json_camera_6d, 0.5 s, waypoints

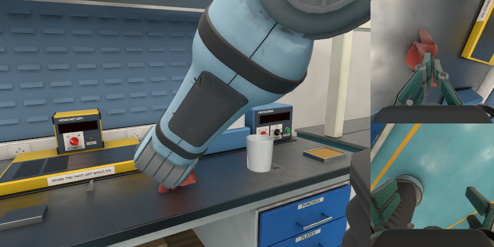R 839 34 428, 4 98 21, 93 4 -37, 120. L -17 94 676, -31 80 52, -63 -58 52, 2. Camera 339, -4 -98 -21
{"right": {"position": [0.839, 0.034, 0.428], "rotation": [0.372, -0.209, 0.904, 0.928, 0.044, -0.371], "gripper": 0.120}, "left": {"position": [-0.017, 0.094, 0.676], "rotation": [-0.714, 0.169, -0.679, -0.629, -0.581, 0.517], "gripper": 0.002}}

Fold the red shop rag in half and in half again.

{"right": {"position": [0.839, 0.034, 0.428], "rotation": [0.372, -0.209, 0.905, 0.928, 0.043, -0.371], "gripper": 0.120}, "left": {"position": [-0.045, 0.070, 0.698], "rotation": [-0.917, 0.004, -0.400, -0.360, -0.445, 0.820], "gripper": 0.000}}
